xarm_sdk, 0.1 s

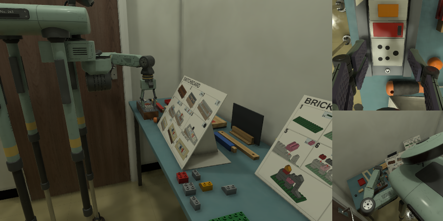R 495 118 840, 0 -1 -100, 100 0 0, 58. Base. Camera 244 -1013 1184, 29 90 -32, 95 -31 -1
arm.set_servo_cartesian([495.0, 118.1, 839.9, 179.8, 0.3, 90.2])
arm.set_gripper_position(412)
base.move(0.0, 0.0, 0.0)

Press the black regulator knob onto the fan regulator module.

arm.set_servo_cartesian([500.1, 136.1, 863.9, 179.7, 0.2, 90.2])
arm.set_gripper_position(327)
base.move(0.0, -0.1, 0.0)
